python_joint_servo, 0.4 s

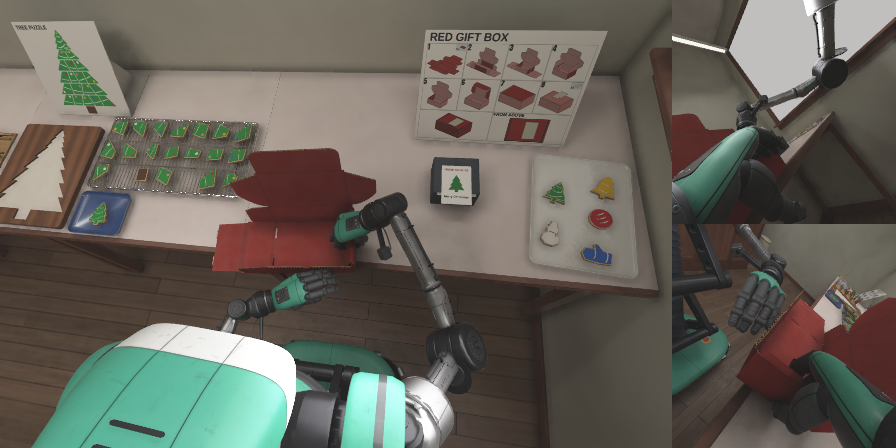R joints 40 30 -33 95 75 -90 -61, 459 -98 824, -1 -2 -100, -15 99 -1, 21, tips 16 33 122, 21 69 125, 4 69 124, -12 67 121, -27 69 109. L joints -20 14 -18 121 89 -45 -86, 321 -44 816, 31 -70 -64, -26 59 -77, 80, tips 15 0 124, 21 -94 125, 4 -94 125, -12 -95 122, -28 -96 107. Torso joints 237. Base. Camera 149 -210 1764, 36 16 -92, 13 -98 -12
right.servo_j([0.705, 0.519, -0.583, 1.656, 1.313, -1.577, -1.058])
right.gripper.move(0.021)
right.move_thumb(0.016, 0.033, 0.122)
right.move_index(0.021, 0.069, 0.125)
right.move_middle(0.004, 0.069, 0.124)
right.move_ring(-0.012, 0.067, 0.121)
right.move_little(-0.027, 0.069, 0.109)
left.servo_j([-0.341, 0.238, -0.308, 2.104, 1.548, -0.778, -1.505])
left.gripper.move(0.080)
left.move_thumb(0.015, 0.000, 0.124)
left.move_index(0.021, -0.094, 0.125)
left.move_middle(0.004, -0.094, 0.125)
left.move_ring(-0.012, -0.095, 0.122)
left.move_little(-0.028, -0.096, 0.107)
torso.move(0.237)
base.move(0.000, 0.000, 0.000)

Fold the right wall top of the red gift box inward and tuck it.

right.servo_j([0.704, 0.525, -0.579, 1.654, 1.317, -1.580, -1.063])
right.gripper.move(0.005)
right.move_thumb(0.020, 0.067, 0.106)
right.move_index(0.020, 0.045, 0.117)
right.move_middle(0.004, 0.057, 0.121)
right.move_ring(-0.012, 0.060, 0.119)
right.move_little(-0.027, 0.067, 0.109)
left.servo_j([-0.341, 0.237, -0.308, 2.103, 1.548, -0.778, -1.504])
left.move_thumb(0.015, 0.000, 0.125)
left.move_middle(0.004, -0.095, 0.125)
left.move_little(-0.028, -0.096, 0.106)
